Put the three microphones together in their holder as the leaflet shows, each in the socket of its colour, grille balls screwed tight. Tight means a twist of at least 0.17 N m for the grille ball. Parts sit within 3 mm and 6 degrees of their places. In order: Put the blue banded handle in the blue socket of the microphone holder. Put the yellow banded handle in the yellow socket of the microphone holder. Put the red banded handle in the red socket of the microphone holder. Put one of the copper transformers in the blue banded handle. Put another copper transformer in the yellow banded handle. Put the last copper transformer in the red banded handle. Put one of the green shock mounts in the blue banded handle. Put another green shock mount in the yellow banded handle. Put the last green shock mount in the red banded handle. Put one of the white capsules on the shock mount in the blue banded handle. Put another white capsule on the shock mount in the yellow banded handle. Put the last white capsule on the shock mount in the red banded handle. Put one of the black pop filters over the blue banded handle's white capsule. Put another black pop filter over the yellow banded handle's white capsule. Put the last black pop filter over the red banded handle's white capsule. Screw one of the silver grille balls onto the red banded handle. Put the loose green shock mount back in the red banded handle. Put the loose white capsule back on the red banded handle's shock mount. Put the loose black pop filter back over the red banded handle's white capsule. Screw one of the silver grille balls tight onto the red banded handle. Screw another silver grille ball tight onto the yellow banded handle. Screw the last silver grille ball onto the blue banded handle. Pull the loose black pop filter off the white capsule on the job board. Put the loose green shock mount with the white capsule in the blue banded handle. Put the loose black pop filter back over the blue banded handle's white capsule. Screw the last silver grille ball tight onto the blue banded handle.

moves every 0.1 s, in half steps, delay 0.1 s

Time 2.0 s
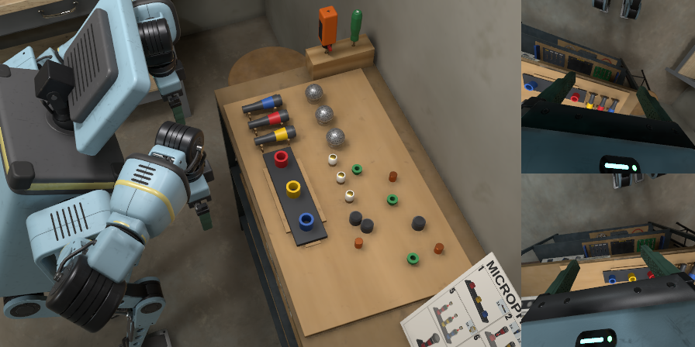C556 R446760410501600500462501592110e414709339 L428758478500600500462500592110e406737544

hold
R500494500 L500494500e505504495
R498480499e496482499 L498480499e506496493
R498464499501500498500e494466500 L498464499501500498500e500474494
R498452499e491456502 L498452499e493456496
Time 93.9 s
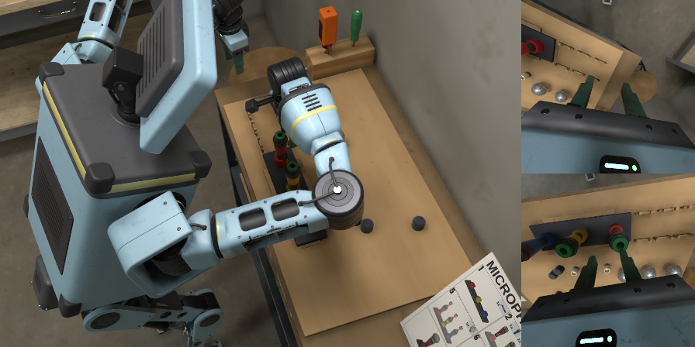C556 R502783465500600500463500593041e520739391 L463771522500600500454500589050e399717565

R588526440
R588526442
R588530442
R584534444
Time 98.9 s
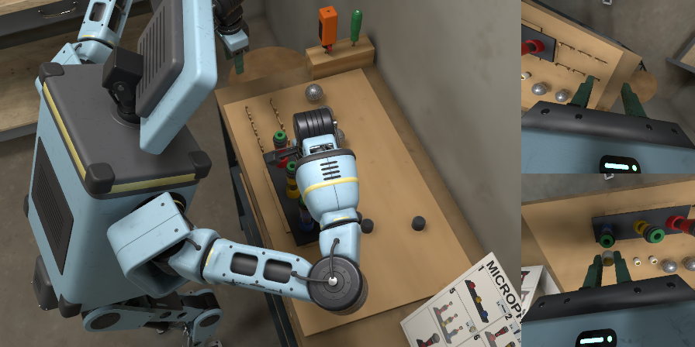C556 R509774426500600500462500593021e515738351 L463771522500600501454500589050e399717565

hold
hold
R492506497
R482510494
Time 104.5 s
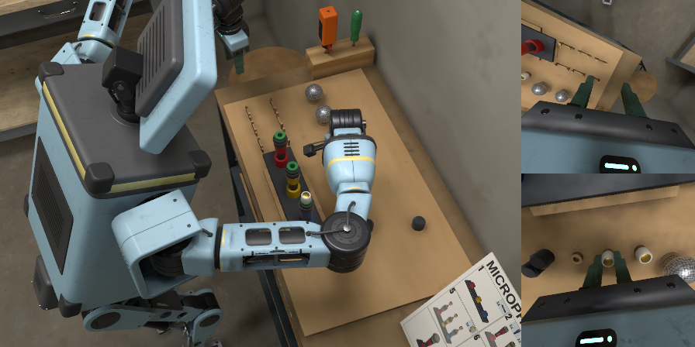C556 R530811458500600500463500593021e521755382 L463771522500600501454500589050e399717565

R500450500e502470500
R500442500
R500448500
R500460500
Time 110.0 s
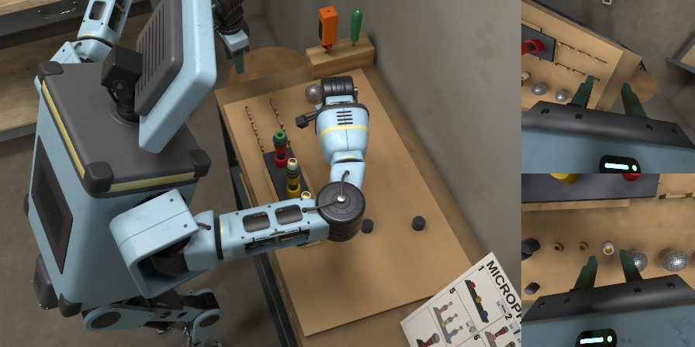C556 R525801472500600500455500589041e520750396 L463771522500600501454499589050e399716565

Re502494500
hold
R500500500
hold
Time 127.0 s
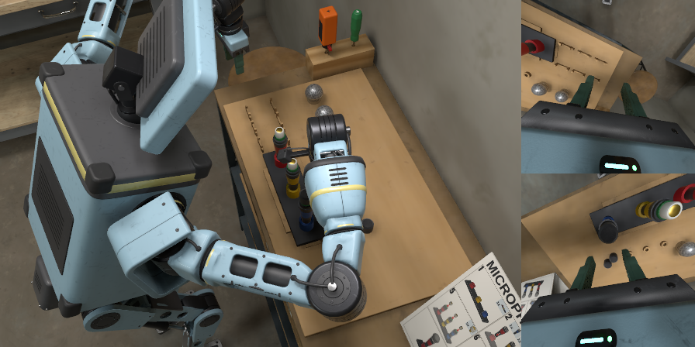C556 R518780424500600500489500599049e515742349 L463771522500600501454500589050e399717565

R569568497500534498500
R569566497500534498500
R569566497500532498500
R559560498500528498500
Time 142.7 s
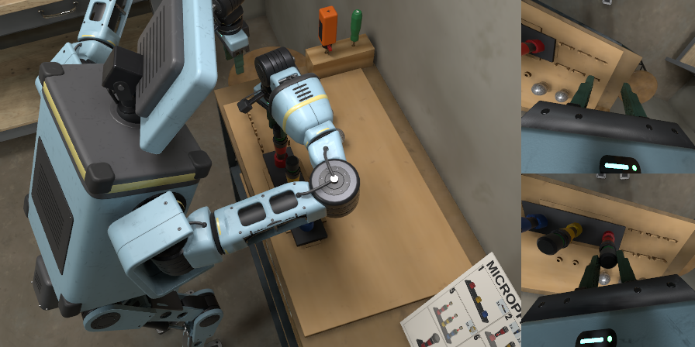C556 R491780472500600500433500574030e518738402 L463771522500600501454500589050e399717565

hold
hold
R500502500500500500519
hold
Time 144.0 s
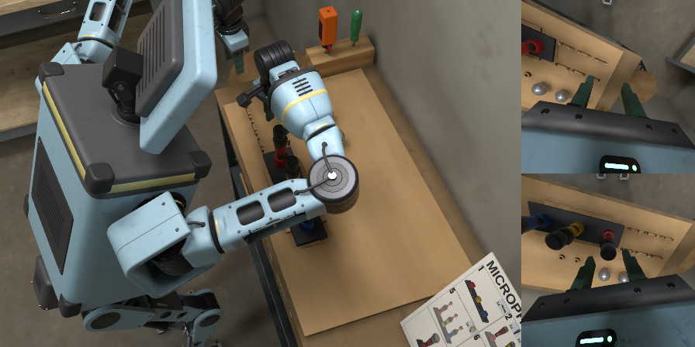C556 R491771472500600500433500574049e517733402 L463771522500600501454500589050e399717565

hold
hold
hold
B498500496
B492501484
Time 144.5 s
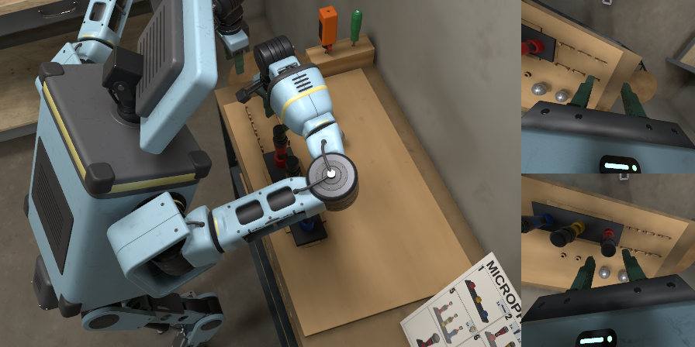C556 R491770472500600500433500575049e516732402 L463771521500600500454500589050e399717565

B485503468
B478504452
B472505441
B469505435
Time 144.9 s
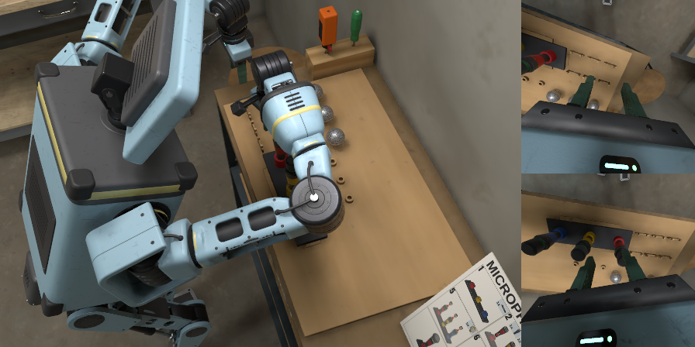C556 R487770456500600500444500583049e503732383 L466771509500600500466500594050e409717561

B470505435
R500500502 B472505438
B475505447
B481504459
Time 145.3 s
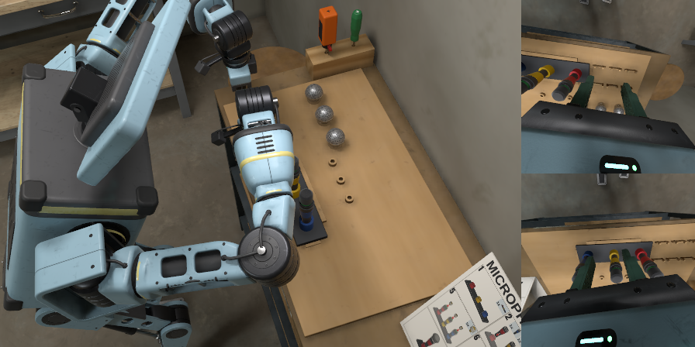C556 R478770434500600500460500592049e481732360 L467771490500600501484499599050e421717552

B489502475
hold
hold
hold
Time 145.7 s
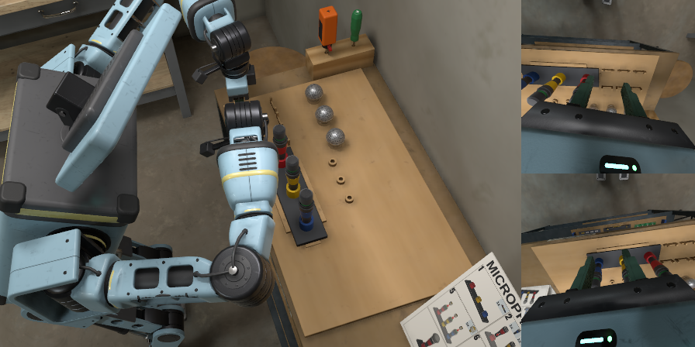C556 R476770430500600500464500593049e475732355 L467771486500600501489499599050e424717550

hold
hold
hold
hold
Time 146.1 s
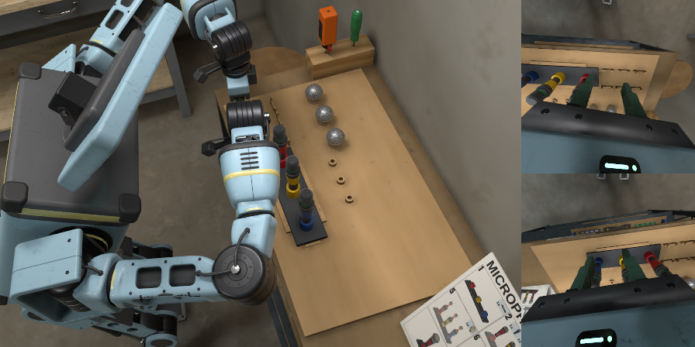C556 R476770430500600500464500593049e475732355 L467771486500600500489500599050e424717550

hold
E512500
E538500
E570500
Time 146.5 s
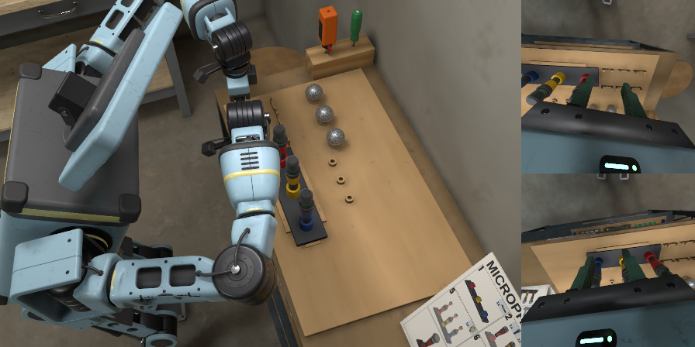C556 R476770430500600500464500593049e475732355 L467771486500600500489500599050e424717550

E594500
E599500
E584500
E552500
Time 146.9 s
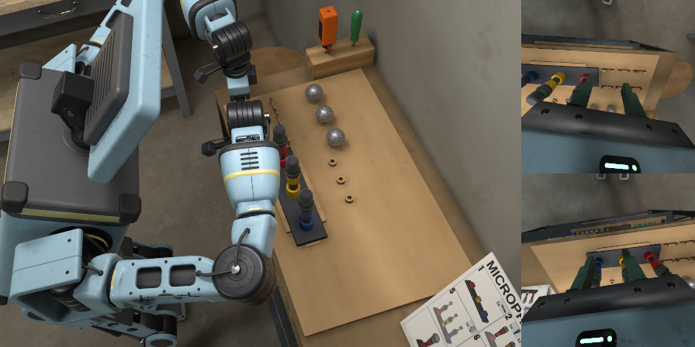C556 R476770430500600500464500593049e475732355 L467771486500600500489500599050e424717550

hold
hold
hold
hold
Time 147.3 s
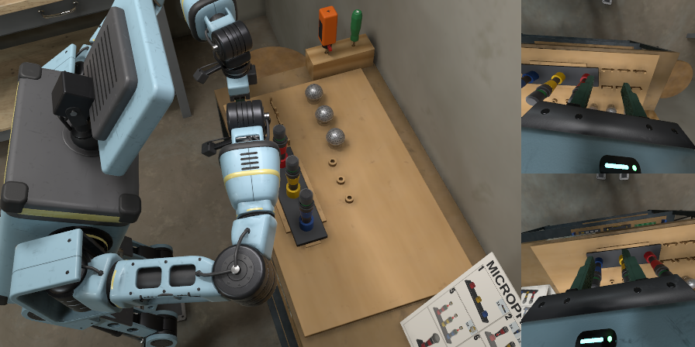C556 R476770430500600500464500593049e475732355 L467771486500600500489500599050e424717550

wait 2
R500506508504498493504 L522502502500498500520
R500514516510494486500 L549504503500494500500
R499522525514490479500 L576506504500490500500
R500524531518488474497 L592508504500488500500e543502462
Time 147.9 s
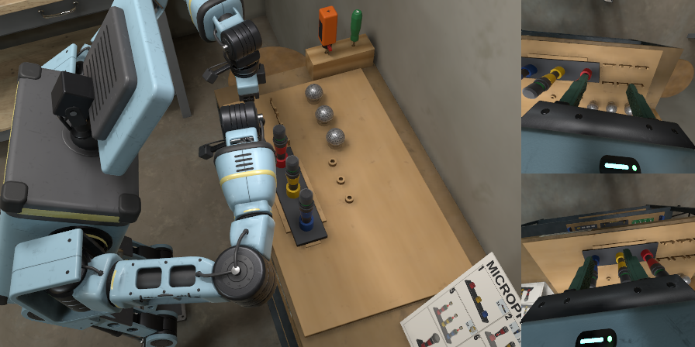C556 R476773433510599506461498592053e475734355 L477772487500600500485500599070e429718546

R499526535520488472500 L600508504500486500500e547504457
R497526534520488472500 L602508505501486498500e548506453
R497524534520486472500 L602508505501486498500
R497524534520486472500 L600510504501486498500
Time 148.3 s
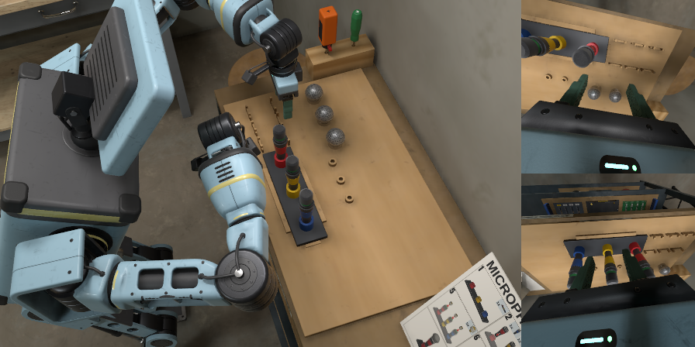C556 R476778441529593522451495587050e476737354 L499773487499600500474500597070e439719536

R497524534520488472500 L598518504501488498500
R495524534520488472500 L594526505501488498500
R495522534520486472500 L584540504501488498500
R497522534520486472500 L570552502501488498500
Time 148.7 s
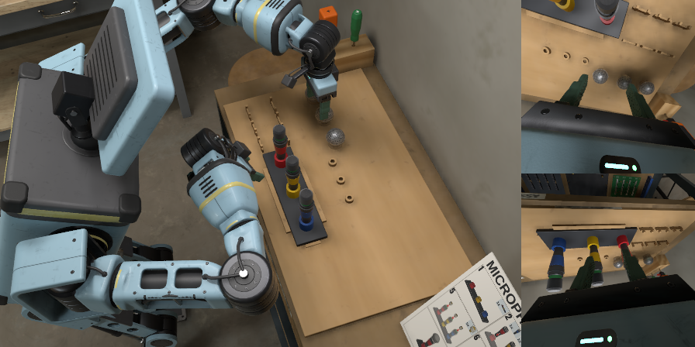C556 R475784448545581538442494581050e476742355 L519779488499600500465500594070e450726522

R497522534520488472500e502526509 L551566502501490498500
R497524534520488472500 L535574501501492498500
R501524534519488474500 L520572503501494498500
R506526533517488476500 L508564502501496498500
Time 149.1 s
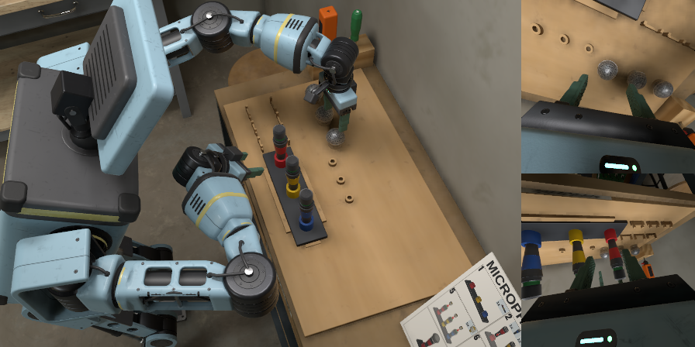C556 R475789456556564553434496575050e477749357 L527794488499600500460500591070e455735515

R509528534517490476500 L502542501501496498500
R516532533516490478500e498544508 L500522500
R527534530513492483500e497534503 L500508500e501498502
R537532523507496489500 L500504500
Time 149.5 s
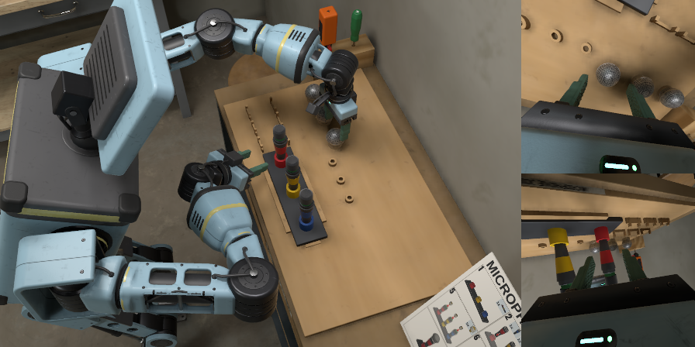C556 R479796463561548563429499570050e476758359 L527801488500600500458500591070e456738516

R529522514504498495500
R517514507
R508506502
hold
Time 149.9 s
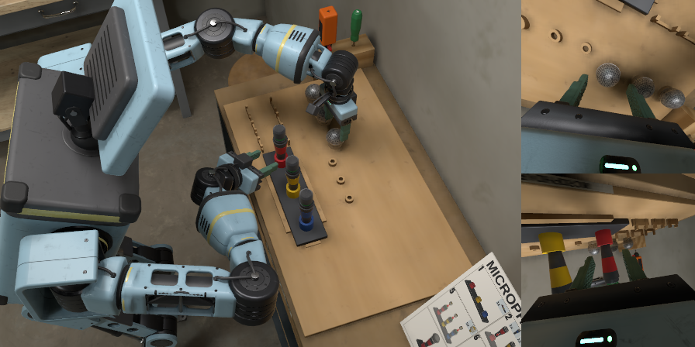C556 R484799465562545564428500569050e476761359 L527801488500600500458500591070e456738515

hold
R518506509 L500516500
R534514522 L500532500
R536514528 L500542500
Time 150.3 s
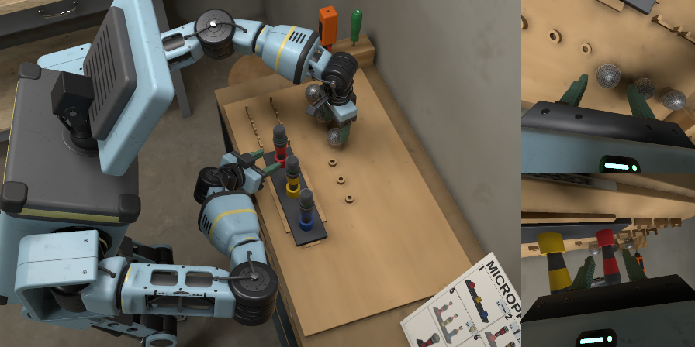C556 R488801467562545564428500570050e476762360 L527804488500600500458500591070e456740515

R533510530e501498519 L500540500
R532506527e502492523 L498536499
R527500524 L498526499
R515498514 L500516500
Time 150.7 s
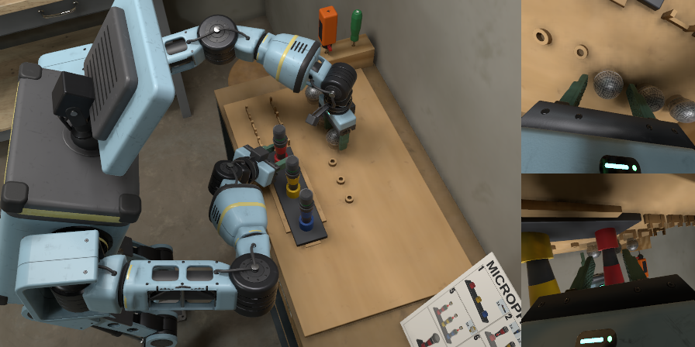C556 R494802473562545564428500569050e476762365 L527812488500600500458500591070e456744515

hold
L500500500
R498500499500500500460 L500500500500500500460
R500500500500500500460 L500500500500500500460
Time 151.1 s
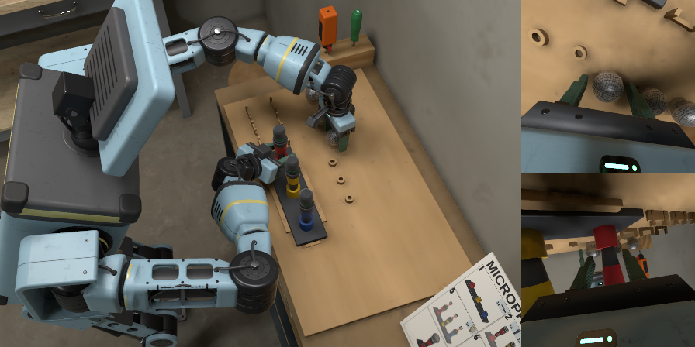C556 R495802474562545564428500569043e476761365 L527813488500600500458500591069e456744515

R500500500500500500460 L500500500500500500460
R502502499500500500471 L500500500500500500460
L500500500500500500490
L500500500500500500490
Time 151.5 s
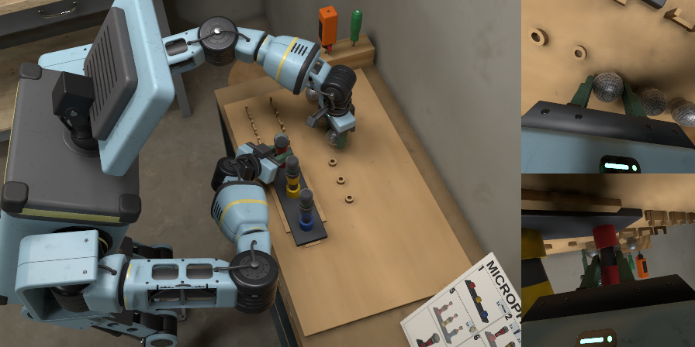C556 R495802474561545565428500569027e476761365 L527813488500600500458500591050e456744515

L500496500500500500490
L500484500
L500470500
L502452501
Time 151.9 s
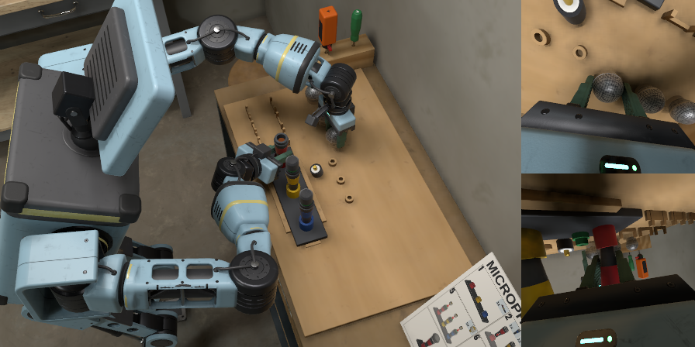C556 R495802474561545565428500569027e476761365 L527809488500600500458500591050e456742516

L502442501
L500446500
L500462500
L500480500
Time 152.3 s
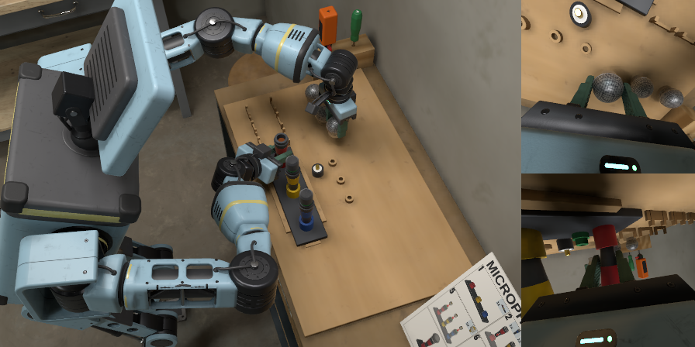C556 R495802474561545565428500569027e476761365 L527798488500600500458500591050e455737516

hold
hold
hold
L491490495500492500500
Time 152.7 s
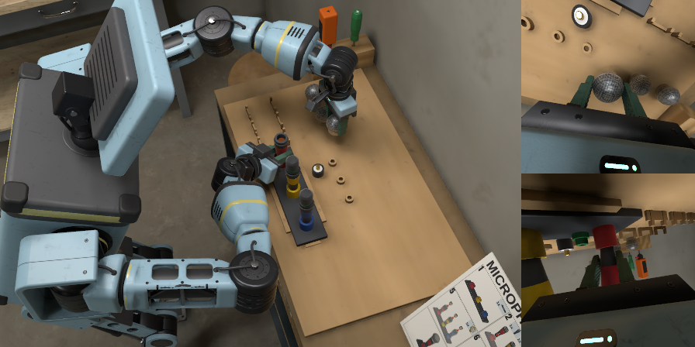C556 R495802474561545565428500569027e476761365 L527798488500600500458500591050e455737516

L477478492500484500500
L464466488500476500500e482462528
L455460484500470500500
L451456482500468500500
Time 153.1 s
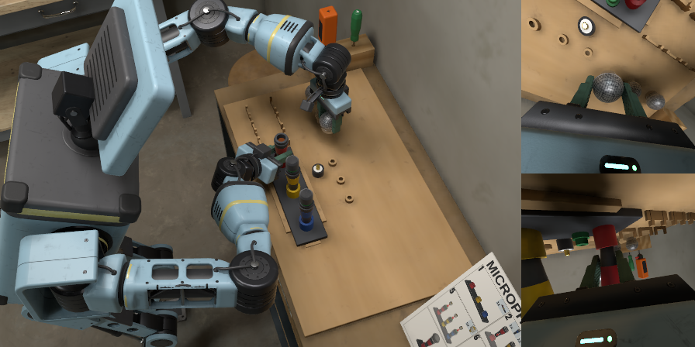C556 R495802474561545565428500569027e476761365 L520791486501600500443500582050e451730522

L448456484498466501500
L448454484498466501500
L449454482499466502500
L449454482499466502500
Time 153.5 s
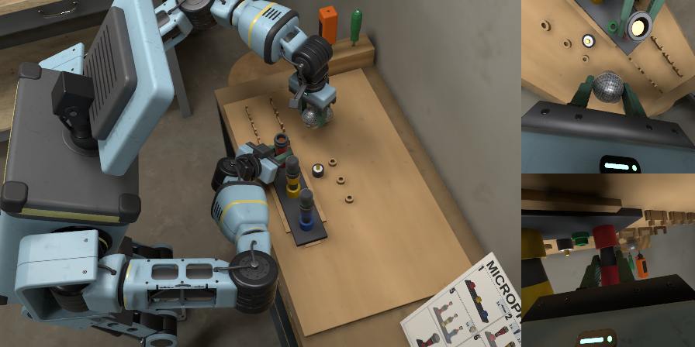C556 R495802474561545565428500569027e476761365 L508781482501600500424500565050e446722528

L451454482499466502500e474460514
L451454482499466502500
L451456482500468500500
L456464486500472500500
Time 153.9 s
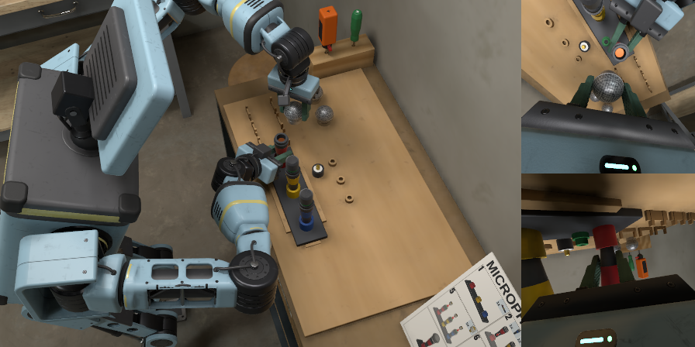C556 R495802474561545565428500569027e476761365 L497771479500600500410500544050e440714531

L466476489499476502500
L481490493499484502500
L492500498500492500500
L498504499
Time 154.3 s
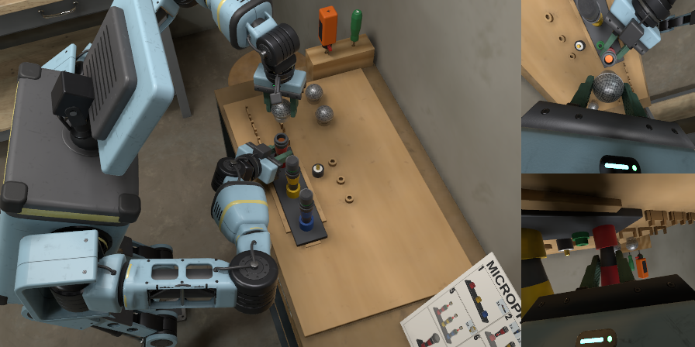C556 R495802474561545565428500569027e476761365 L492768477500600500405500532050e438711532

hold
hold
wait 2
L500504485
L497506472
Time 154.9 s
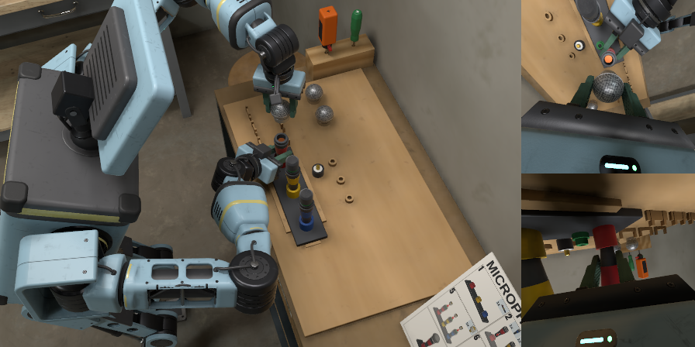C556 R495802474561545565428500569027e476761365 L492768477500600500405500532050e438711531

L497506466
L496508468
L497510474e507494483
L498510483
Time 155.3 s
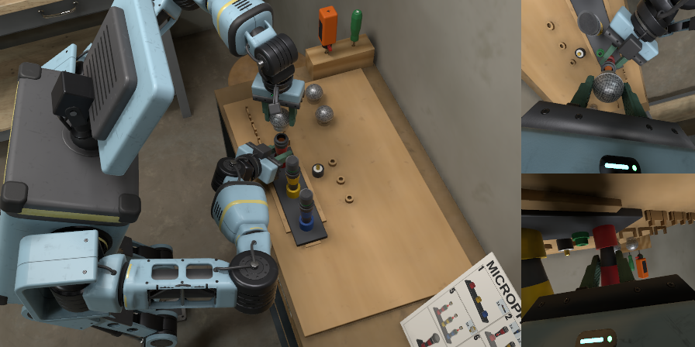C556 R495802474561545565428500569027e476761365 L491770470500600500405500532050e440711527

L500510492
L501512498
L502512501
L502514501
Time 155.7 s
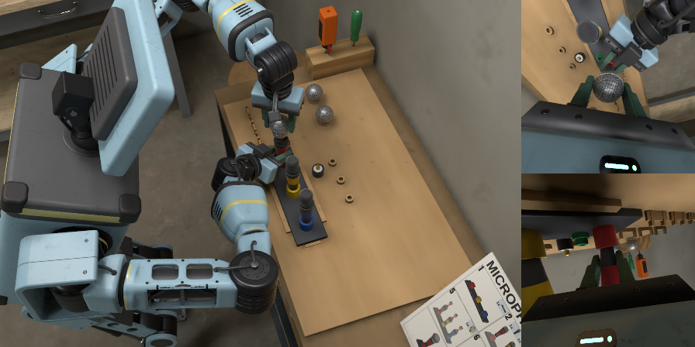C556 R495802474561545565428500569027e476761365 L491772469500600500405500532050e441711527

L500522500
L500530500
L502530501
L500528500
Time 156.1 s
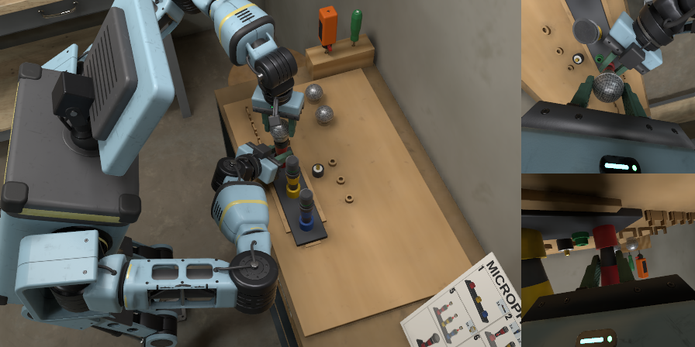C556 R495802474561545565428500569027e476761365 L491777469500600500405500532050e442714527

L500526500
L500522500
hold
L502514501
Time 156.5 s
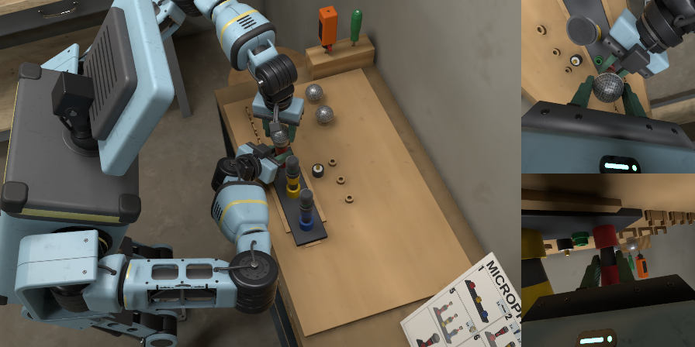C556 R495802474562545565428500569027e476761365 L491781468500600500405500532050e443715528

hold
hold
L503500503
L503486503
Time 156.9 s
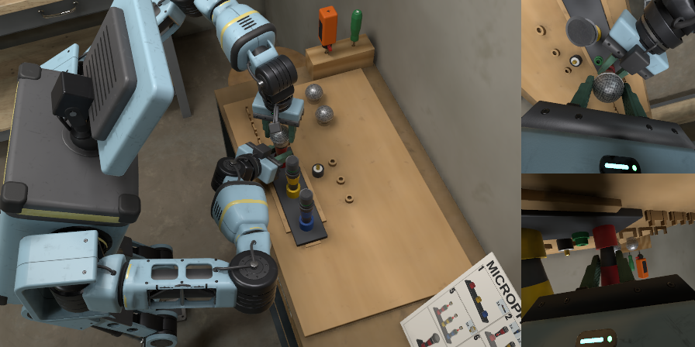C556 R495802474562545565428500569027e476761365 L491781468500600500405500532050e443715527

L501472502
L500466500
L501466498e493480494
L500466500
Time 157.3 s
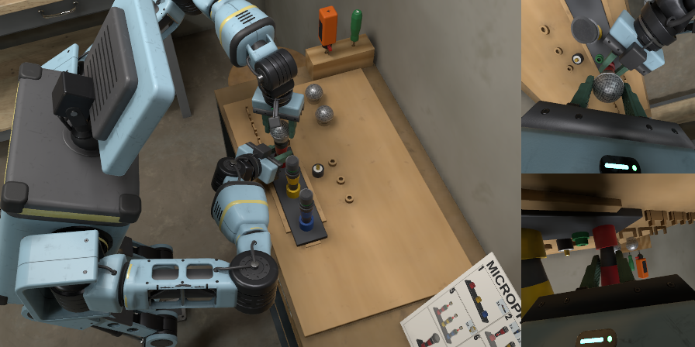C556 R495802474561545565428500569027e476761365 L491776469500600500405500531050e441712527

L501470511
L504478522
L506482531
L506486533
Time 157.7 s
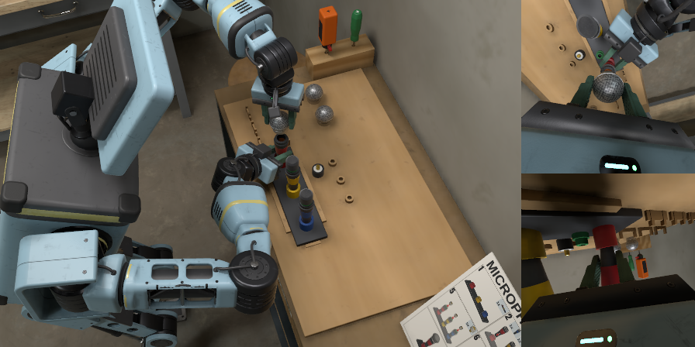C556 R495802474561545565428500569027e476761365 L491770472500600500405500532050e439711529

L503492528
L502496517
L502498509
L501498502500498500500
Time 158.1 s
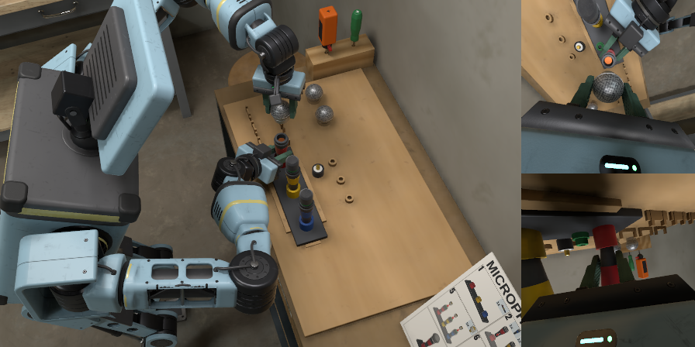C556 R495802474561545565428500569027e476761365 L492768477500600500405500532050e438711532

L502500501
hold
hold
hold
L498502485
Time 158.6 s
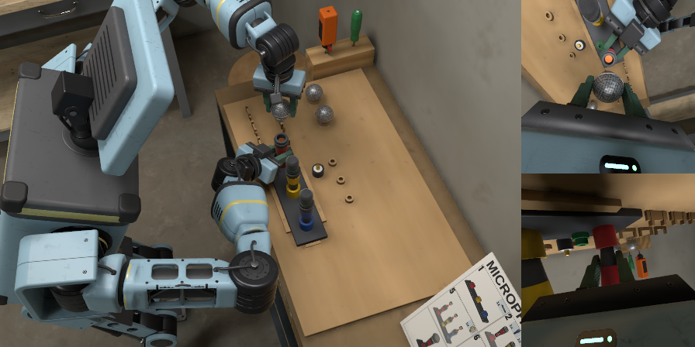C556 R495802474561545565428500569027e476761365 L492768477500600500405500531050e438711532

L498506470
L497508464
L497510466e510494478
L497510474
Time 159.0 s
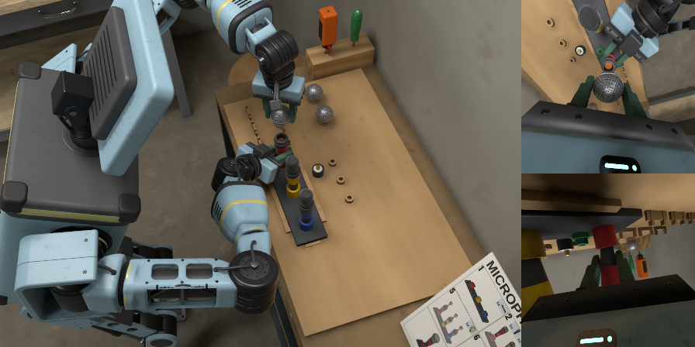C556 R495802474561545565428500569027e476761365 L491769471500600500405500531050e440710528

L498510483
L500510492
L501512498
L500512500
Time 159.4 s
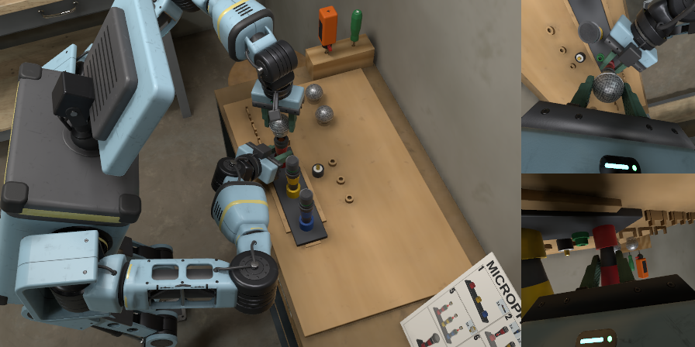C556 R495802474561545565428500569027e476761365 L491771468500600500405500531050e441711527

L500516500
L500522500
L500530500
L502530501
